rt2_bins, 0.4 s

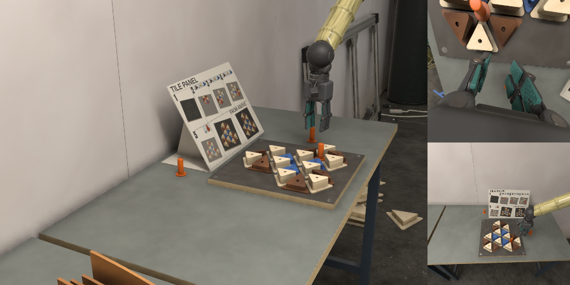R 647 -312 107, 0 1 -100, 72 -69 -1, 40. Base. Camera 1098 1192 625, -6 -93 -35, -100 8 -3

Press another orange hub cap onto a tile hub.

0 120 71 124 127 129 74 164 128 128 128
